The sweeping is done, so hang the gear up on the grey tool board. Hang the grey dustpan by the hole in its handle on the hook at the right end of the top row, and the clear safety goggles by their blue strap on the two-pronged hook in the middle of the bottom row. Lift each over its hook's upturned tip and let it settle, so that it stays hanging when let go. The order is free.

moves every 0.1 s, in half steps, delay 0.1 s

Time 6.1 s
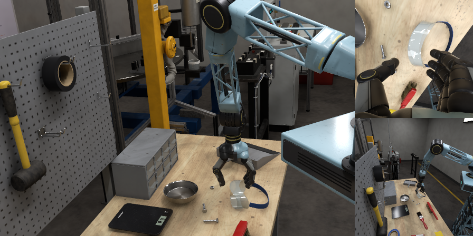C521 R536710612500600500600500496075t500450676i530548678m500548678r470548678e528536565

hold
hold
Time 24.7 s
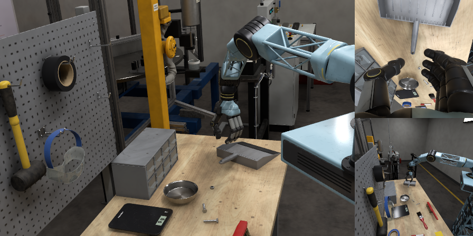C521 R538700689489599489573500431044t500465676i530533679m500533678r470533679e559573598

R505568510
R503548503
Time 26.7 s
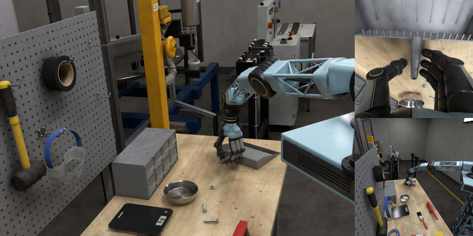C521 R539726692488599488570500428031t500472676i530527678m500526678r470527678e569603600

Rt500504500i500495500m500494500r500495500
Rt500504500i500495500m500494500r500495500
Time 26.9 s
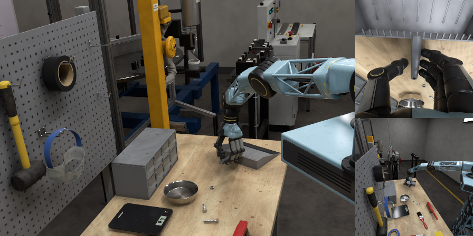C521 R539726692488599488570500428026t500474676i530524678m500524678r470524678e569603600

Rt500504500i500495500m500500499r500495500
Rt500504500i500495500r500495500
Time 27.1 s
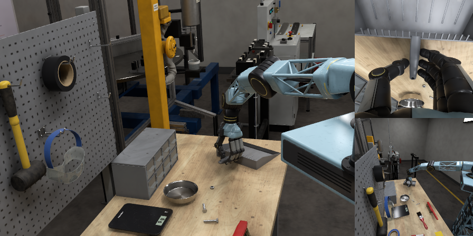C521 R539726692488599488570500428021t500476676i530521678m500521679r470521678e569603600

Rt500499500i500499500r500495500
Rt500509497i500495498m500493499r500495498
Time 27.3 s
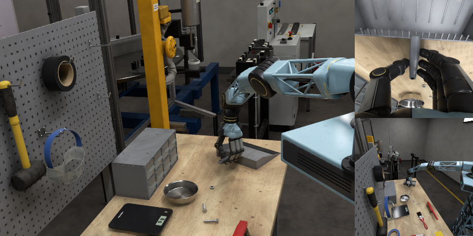C521 R539726692488599488570500428022t500477676i530520679m500522678r470519679e569603600

Rt500520492i500489496m500487497r500490496
Rt500529486i500485494m500483495r500486494
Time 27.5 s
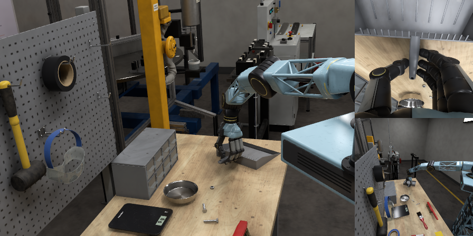C521 R539726692488599488570500428017t500478676i530519678m500519677r470518678e569603600

Rm500486495
Rt500528487i500485494m500485495r500485494
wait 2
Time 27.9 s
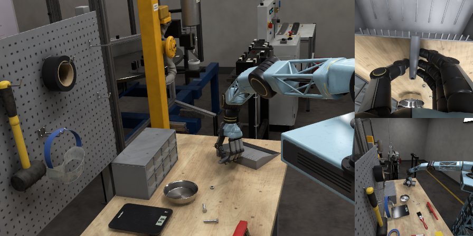C521 R539726692488599488570500429016t500479675i530518678m500518677r470518678e569603600

hold
R504498493496502505500
R506498485491506510500
R511500478485510514500
